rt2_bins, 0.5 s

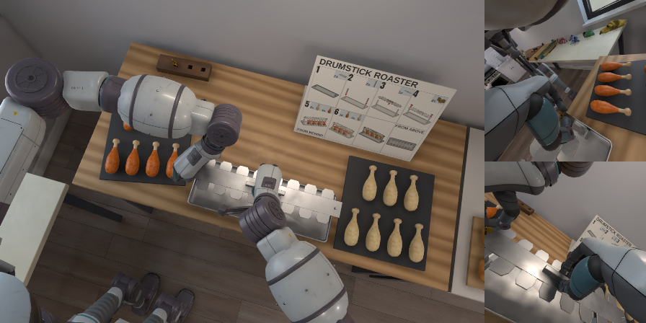R 575 -292 178, 4 -3 -100, 99 13 3, 6, tips 21 44 152, 33 71 154, 10 71 154. L 542 -75 164, 0 0 -100, 90 -44 0, 7, tips 27 -40 133, 27 -78 135, 9 -56 79. Base. Camera 345 -316 1216, 26 11 -96, 40 -92 0

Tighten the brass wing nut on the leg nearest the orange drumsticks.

0 128 128 128 128 128 128 255 128 128 128 128 128 128 128 128 128 129 127 128 128 128 163 238 129 130 129 127 125 129 128 127 128 128 128 128
